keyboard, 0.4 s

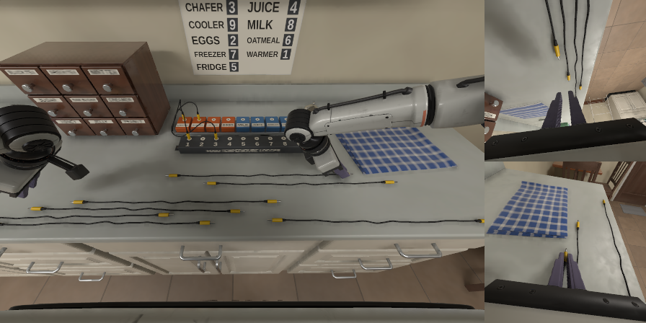R 315 433 321, 71 70 1, 1 0 -100, 9. L -535 365 221, -71 71 -1, 1 0 -100, 17. Base. Head 0 50. Camera 450, 0 77 64, 100 0 0

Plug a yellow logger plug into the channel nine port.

R> a2 r21 w1 i2 e2 j2 x9
